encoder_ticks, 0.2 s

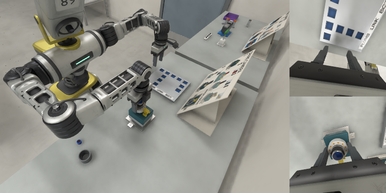R joints 99 8 -90 91 -81 91 -93, 397 41 97, 0 0 -100, 7 100 0, 57. L joints 112 92 -95 128 -81 103 -143, 294 368 107, 0 0 -100, 0 -100 0, 58. Torso joints 342. Base. Camera 637 -310 665, -34 55 -76, 82 57 5
3178,2137,1029,3081,1131,3089,991,57,3318,3099,963,3505,1131,3222,419,58,342,0,0,2048

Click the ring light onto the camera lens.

3174,2137,1026,3083,1127,3085,992,47,3318,3099,963,3505,1131,3222,419,58,342,0,0,2048
